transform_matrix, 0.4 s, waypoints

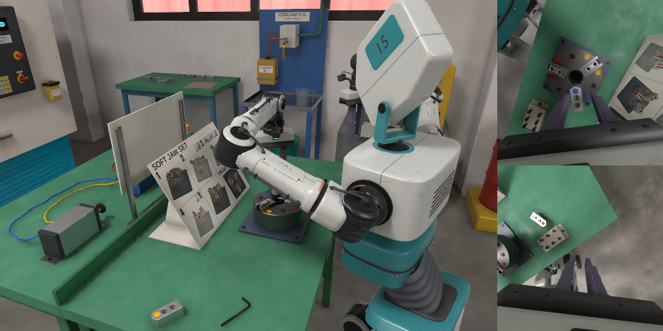R 329 -317 227, 0 0 -100, -38 -92 0, 24. L 430 45 146, 0 0 -100, 60 80 0, 52. Base. Camera -234 885 697, 61 -67 -42, -74 -67 -2
right matrix: 0.924 -0.383 -0.003 0.329 -0.383 -0.924 0.002 -0.317 -0.003 0.000 -1.000 0.227; gripper: 0.024
left matrix: -0.800 0.600 0.002 0.430 0.600 0.800 -0.001 0.045 -0.002 0.001 -1.000 0.146; gripper: 0.052
base: 0.000 0.000 0.000

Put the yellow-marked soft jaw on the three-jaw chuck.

right matrix: 0.924 -0.383 -0.003 0.329 -0.383 -0.924 0.001 -0.316 -0.003 0.000 -1.000 0.227
left matrix: -0.986 0.165 -0.004 0.406 0.165 0.986 0.001 0.185 0.004 0.000 -1.000 0.159
